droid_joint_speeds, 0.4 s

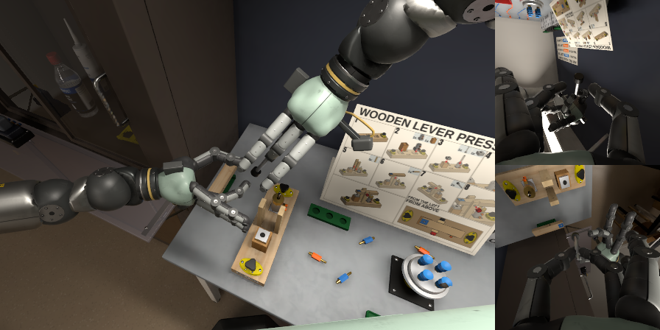R joints 124 53 -100 131 -57 30 39, 405 -79 345, 1 50 -87, -80 52 29, 2, tips 0 -11 144, 23 78 145, 0 9 146, -23 80 145. L joints 83 62 -115 132 11 15 -29, 402 -16 289, 10 -99 -6, 99 9 8, 34, tips 0 27 145, 23 -98 133, 0 -25 146, -23 -103 129. Torso joints 796. Base. Camera 128 -6 665, 61 -6 -79, -9 -100 0

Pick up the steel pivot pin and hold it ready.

[0.00, 0.00, 0.00, 0.01, 0.00, 0.00, 0.01, 1.00, 0.000, 0.000, 0.000, 0.000, 0.000, 0.000, 0.000, 0.000, 0.000, 0.000, 0.000, 0.000, -0.13, -0.20, 0.04, -0.09, 0.14, -0.05, -0.09, 0.72, 0.000, 0.000, 0.000, 0.000, 0.000, 0.000, 0.000, 0.000, 0.000, 0.000, 0.000, 0.000, 0.000, 0.000, 0.000, 0.000]
